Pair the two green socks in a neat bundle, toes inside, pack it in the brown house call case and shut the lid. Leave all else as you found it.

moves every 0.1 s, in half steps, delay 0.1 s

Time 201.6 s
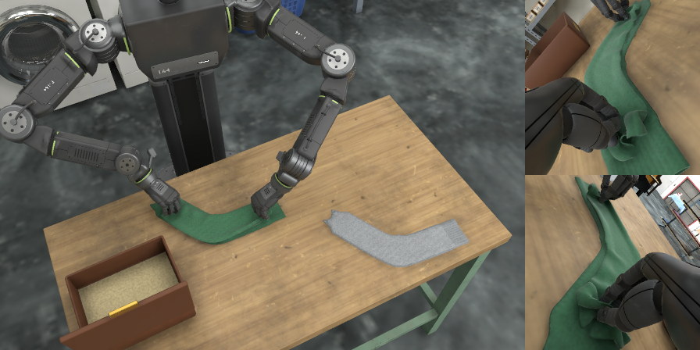C554 R426822457506600496586493449002t513530605i518545606m503545606r490538602l476540592e334750476 L492822452497600499590503543000t517453599i519447607m504468599r490461602l477460592e545743519

R487502512t500501500i500503500m500503500r500510501l501506499 L509498509t496514505i499507498m500488506r500491500l499492500
R485502510t500495499i500509499m500507499r500510500l501510500 L511498509t496523506i500500498m499487504r500489500l500490500
R485502510t500500499i500502500m500501500r500504500l500505500 L513498508i499503498r500496500l500495500
R485500510t500494500i500506500m500506500r500507499l499509500 L515498508t499517502i500495499m499490501r500493500l500494500
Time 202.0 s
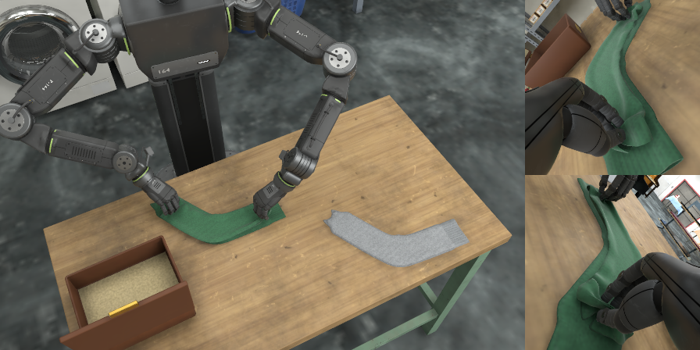C554 R424822458507600496586492449010t512528604i518550605m503551605r489549603l477550592e332750478 L494822453496600498590505543005t513469604i518449605m504454604r489450602l476450592e546744520

R487500512t500498500i500502500m500502500r500504500l500504500 L515498508t500503500i500499500m500495501r500498500
R487500512t500492500i500507499m500507500r500508500l500508500 L515498508t500503499i500493500m500492500r500493500l500493500
R487500512t500498500i500502500m500501500r500502500l501502500 L513498508t500499499i500496500m500497500r500497500l501496500
R489498507t500494500i500506500m500506500r500506500l501506500 L511498509t500506500i500491500m500492500r500492500l501492500
